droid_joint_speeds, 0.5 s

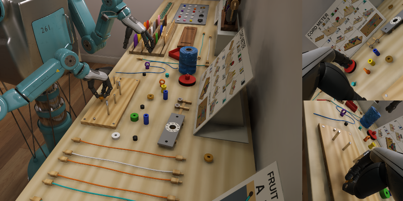R joints 20 30 -49 129 22 -76 15, 342 -58 48, -1 0 -100, 70 72 -1, 8, tips 16 34 124, 21 54 125, 3 60 125. L joints 25 -4 -17 132 -10 -115 11, 436 142 181, 0 0 -100, -100 0 0, 96, tips 15 12 123, 21 -106 124, 4 -106 125. Torso joints 325. Base. Camera 814 -808 643, -26 77 -59, 95 31 -1

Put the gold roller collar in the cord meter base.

[-0.03, 0.00, -0.01, -0.05, -0.03, 0.07, -0.01, 1.00, -0.001, 0.004, -0.004, 0.000, 0.000, 0.000, 0.000, 0.000, 0.000, 0.00, 0.00, 0.00, 0.00, 0.00, 0.00, 0.00, 0.00, 0.000, 0.000, 0.000, 0.000, 0.000, 0.000, 0.000, 0.000, 0.000, 0.000, 0.000, 0.000, 0.000]
